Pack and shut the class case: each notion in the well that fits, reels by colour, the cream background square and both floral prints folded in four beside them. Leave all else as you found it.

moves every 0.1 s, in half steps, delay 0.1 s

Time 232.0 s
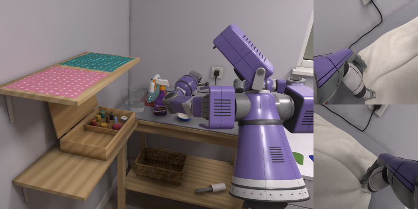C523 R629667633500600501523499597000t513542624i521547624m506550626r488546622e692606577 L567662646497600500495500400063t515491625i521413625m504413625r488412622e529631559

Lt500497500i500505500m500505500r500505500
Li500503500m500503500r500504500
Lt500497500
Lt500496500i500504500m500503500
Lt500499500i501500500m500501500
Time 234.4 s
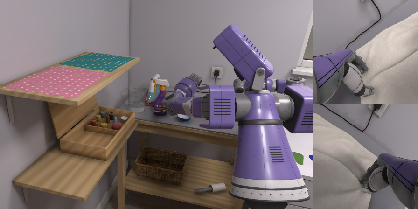C523 R629667633500600501523499597000t513542624i521547624m506550626r488546622e692606577 L567667646496600500495500400044t515483625i521423625m504424625r488423622e530634558

L500504500
L500506500i499500500
hold
Lt500499500
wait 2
Lt500495500i500505500m500505500r500505500
hold
Lt500495500m500505500r500505500
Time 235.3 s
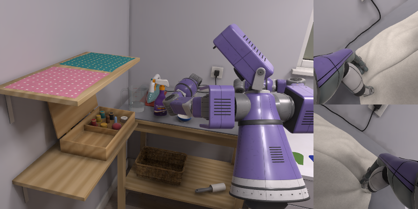C523 R629667633500600501523499597000t513542624i521547624m506550626r488546622e692606577 L567667646496600500495500400041t514482625i521426625m504426625r488426622e530634558

Lt501495500i500505500m500505500r500505500
Lt501495500m500505500r500505500
Lt501495500i500505500m500505500r500505500
Lt500494500i500505500m500505500r500505500
Lt500494500i500505500m500505500r500505500
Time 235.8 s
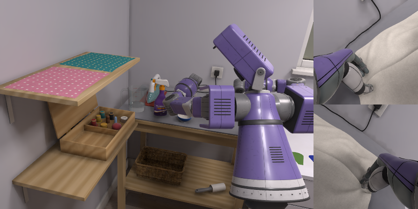C523 R629667633500600501523499597000t513542624i521547624m506550626r488546622e692606577 L567667646496600500495500400029t515477625i521432625m504434625r488433622e530634558

Lt500494500i500505500m500505500r500505500
Lt500493500i500505500m500505500r500506500
Lt500493499i500505500m500505500r500506500
Lt500492499i500505500m500505500r500506500
L498504500t501493499i500505500m500505500r500506500
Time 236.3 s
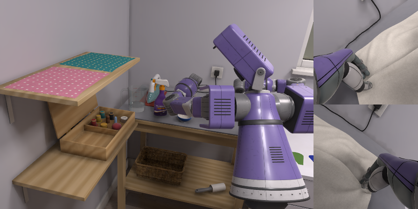C523 R629667633500600501523499597000t513542624i521547624m506550626r488546622e692606577 L567667646496600500495500400014t515469625i521440625m504442626r488442622e530634558

Li501505500m500505500r500506500
L500506500t500496500i501505500m500506500r500506500
Lt500496500i500505500m500506500r500506500
Lt500496500i500505500m500506500r500505499
Lt500495500i500505499
